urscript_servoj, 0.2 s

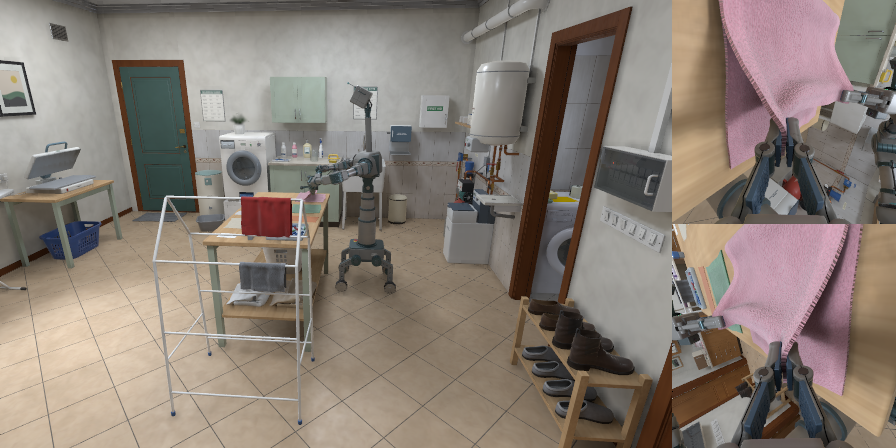R joints 59 55 -65 106 -72 53 39, 482 -120 897, 7 78 -63, -6 -62 -78, 3. L joints 87 56 -101 107 -54 37 30, 480 112 899, 8 -78 -62, 6 -62 78, 3. Torso joints 325. Base. Camera 43 3288 1711, 7 -94 -32, -100 -7 0
servoj([1.0333, 0.9592, -1.1329, 1.8413, -1.2569, 0.9320, 0.6798]) # right
rq_move(247) # right
servoj([1.5153, 0.9848, -1.7619, 1.8595, -0.9449, 0.6494, 0.5263]) # left
rq_move(248) # left
set_torso([0.325])
set_base([0.000, 0.000, 0.0000])

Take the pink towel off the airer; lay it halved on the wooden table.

servoj([0.9785, 0.9787, -1.1351, 1.8678, -1.2340, 0.9264, 0.6019]) # right
rq_move(254) # right
servoj([1.4584, 1.0007, -1.7541, 1.8844, -0.9352, 0.6528, 0.4481]) # left
rq_move(255) # left
